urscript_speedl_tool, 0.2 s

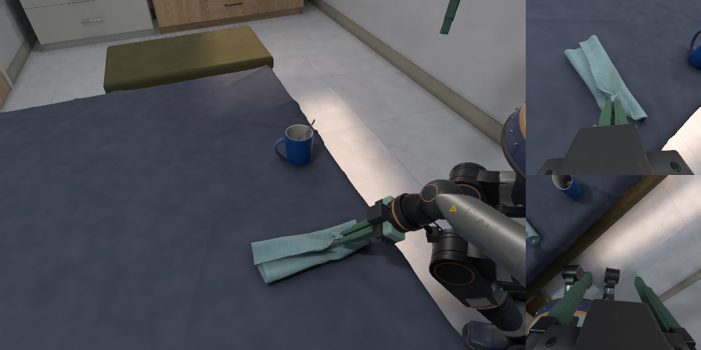R 430 310 854, -1 100 1, 48 0 88, 80. L 156 616 459, -55 79 27, 20 -18 96, 4. Camera 657, -3 68 73, 100 4 0

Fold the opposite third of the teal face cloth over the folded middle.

speedl(in_tool([0.000, 0.000, 0.000, 0.00, 0.00, 0.00]), a=5) # right
rq_move(0) # right
speedl(in_tool([-0.022, 0.028, 0.000, 0.21, 0.20, -0.53]), a=5) # left
rq_move(255) # left
